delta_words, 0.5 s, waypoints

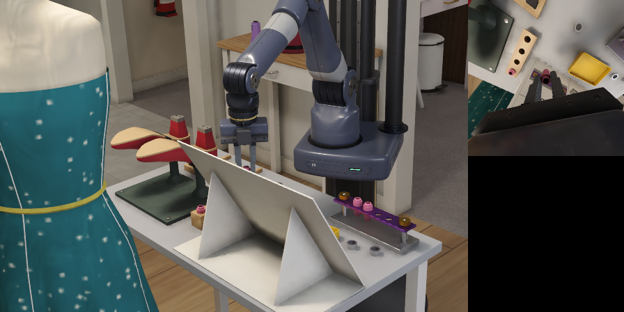R -11 710 1570, 0 100 0, 100 0 0, 21. Camera 1663, -2 40 92, 100 6 0

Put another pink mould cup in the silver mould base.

R right 191 down 8 near 56 ccw 24 close 4
